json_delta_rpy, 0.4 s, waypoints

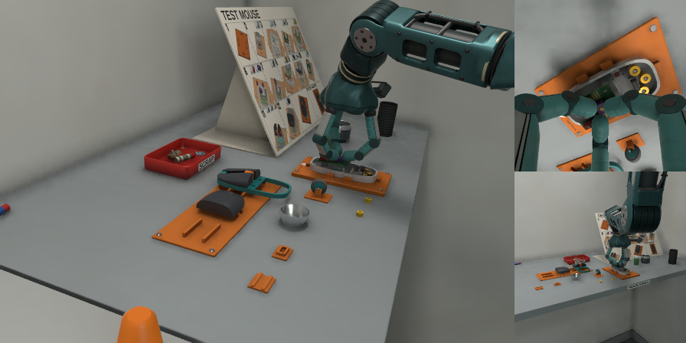R 240 -362 33, 1 0 -100, 17 98 0, 10, tips 0 -13 136, 12 7 137, -12 7 137. Base. Camera 633 317 307, -31 -87 -38, -95 30 8

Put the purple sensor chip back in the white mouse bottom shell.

{"arm": {"position": {"x": 0.0, "y": -0.1, "z": -2.6}, "grip": 0.00, "thumb": {"thumb_x": 0.0, "thumb_y": 3.3, "thumb_z": -2.1}, "index": {"index_x": -4.9, "index_y": -3.0, "index_z": -3.3}, "middle": {"middle_x": 4.9, "middle_y": -3.0, "middle_z": -3.3}}}
